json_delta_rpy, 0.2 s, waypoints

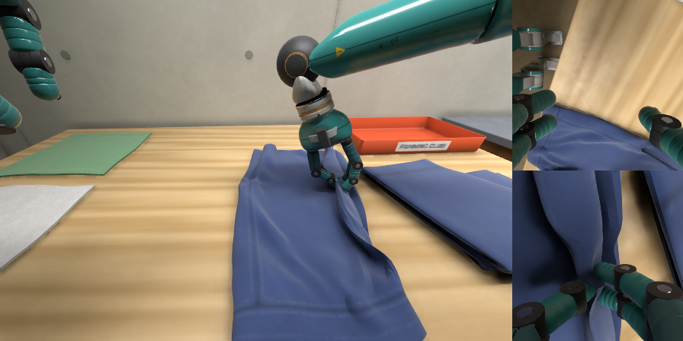R 433 -301 39, -27 -38 -89, -51 -73 46, 0, tips 0 -7 146, 12 4 147, -12 6 147. L 375 76 242, 0 0 -100, 100 5 0, 69, tips 0 44 146, 12 -43 147, -12 -42 146. Base. Head -20 32. Camera 192 -30 264, 80 -29 -53, -34 -94 0

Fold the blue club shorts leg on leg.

{"right": {"position": {"x": 0.1, "y": -0.4, "z": 14.7}, "rotation": {"roll": 3.4, "pitch": -2.3, "yaw": 0.4}, "thumb": {"thumb_x": 0.0, "thumb_y": 31.6, "thumb_z": -21.2}, "index": {"index_x": 0.0, "index_y": -26.1, "index_z": -15.3}, "middle": {"middle_x": 0.0, "middle_y": -24.4, "middle_z": -14.2}}, "left": {"position": {"x": -0.3, "y": -1.0, "z": 0.6}, "thumb": {"thumb_x": 0.0, "thumb_y": -0.1, "thumb_z": -0.1}, "index": {"index_x": 0.0, "index_y": 0.2, "index_z": -0.1}, "middle": {"middle_x": 0.0, "middle_y": -0.4, "middle_z": 0.0}}, "base": {"forward": 0.5, "left": 0.1, "turn_left": 0.0}}
